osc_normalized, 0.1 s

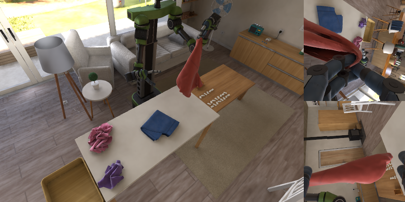R 544 -405 1242, 68 69 -24, -13 -21 -97, 126, tips 0 -75 146, 12 74 147, -12 74 147. L 596 -16 1523, 14 -75 -64, 11 -63 77, 0, tips 0 2 144, 12 -5 148, -12 3 144. Base. Camera 1319 -1135 2140, -49 45 -75, 62 78 5

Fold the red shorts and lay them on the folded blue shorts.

[0.000, 0.000, 0.000, 0.000, 0.000, 0.000, -1.00, 0.000, 0.000, 0.000, 0.000, 0.000, 0.000, 0.000, 0.000, 0.000, 0.000, 0.000, 0.000, 0.000, 0.000, 0.000, 0.99, 0.000, 0.000, 0.000, 0.000, 0.000, 0.000, 0.000, 0.000, 0.000, 0.000, 0.000, 0.000]
